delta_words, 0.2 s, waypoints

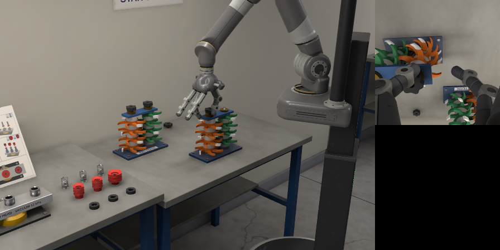R 84 676 1955, 0 100 0, -79 0 -62, 58, tips 0 -45 176, 30 125 157, 0 36 178, -30 125 157. Base. Camera 903, 0 35 94, 100 -1 0

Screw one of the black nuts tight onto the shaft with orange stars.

R left 29 away 7 ccw 2 close 11t500512498i500500500m500499500r500500500 B500500500
